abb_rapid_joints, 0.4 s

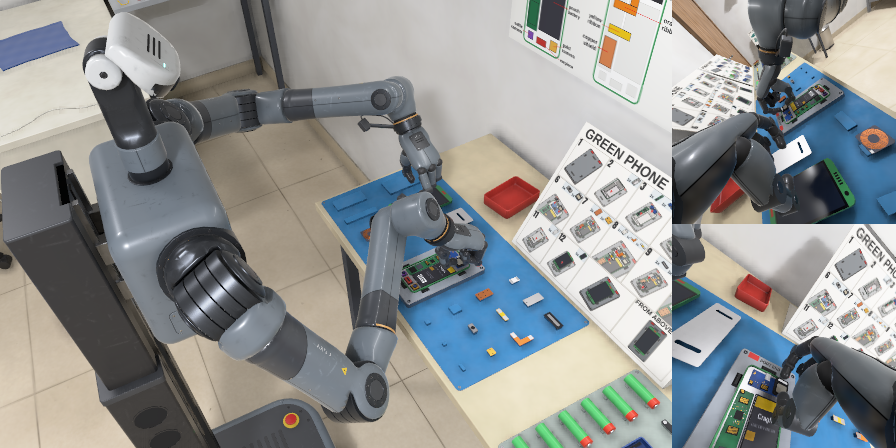R joints 25 22 -43 104 2 -86 61, 573 -74 28, 0 1 -100, 99 -16 0, 8, tips 17 28 108, 25 62 110, 6 44 66, -13 42 58. L joints 44 48 -38 96 89 -73 -43, 583 124 86, 0 0 -100, -11 99 0, 22, tips 17 -19 108, 26 -73 110, 6 -44 75, -13 -40 67. Torso joints 681. Base. Camera 71 -787 981, 23 69 -69, 91 -41 -11
T_ROB_R: MoveAbsJ [24.8,22.4,-43.3,104.1,1.7,-85.7,60.9], vmax, fine, tool0;
T_ROB_R: g_MoveTo 8.4;
T_ROB_R: Set_thumb [17.0,28.0,107.9];
T_ROB_R: Set_index [25.3,61.8,109.6];
T_ROB_R: Set_middle [5.6,44.0,65.8];
T_ROB_R: Set_ring [-13.4,41.9,57.9];
T_ROB_L: MoveAbsJ [43.9,48.5,-38.5,95.7,89.2,-72.5,-42.6], vmax, fine, tool0;
T_ROB_L: g_MoveTo 22.3;
T_ROB_L: Set_thumb [16.9,-19.5,107.8];
T_ROB_L: Set_index [26.3,-72.9,109.5];
T_ROB_L: Set_middle [5.6,-43.6,74.7];
T_ROB_L: Set_ring [-13.1,-40.5,66.9];
Set_torso [680.9];
Set_base [0.0,0.0,0.0];

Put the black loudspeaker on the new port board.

T_ROB_R: MoveAbsJ [24.5,22.7,-43.8,103.7,1.4,-84.5,60.4], vmax, fine, tool0;
T_ROB_R: g_MoveTo 0.0;
T_ROB_R: Set_thumb [17.2,31.9,105.8];
T_ROB_R: Set_index [25.3,57.7,107.7];
T_ROB_R: Set_middle [5.6,44.0,65.7];
T_ROB_R: Set_ring [-13.2,41.1,58.6];
T_ROB_L: g_MoveTo 22.5;
T_ROB_L: Set_thumb [16.9,-18.8,107.9];
T_ROB_L: Set_index [26.1,-72.5,109.5];
T_ROB_L: Set_middle [5.6,-43.5,74.3];
T_ROB_L: Set_ring [-13.1,-40.4,67.0];
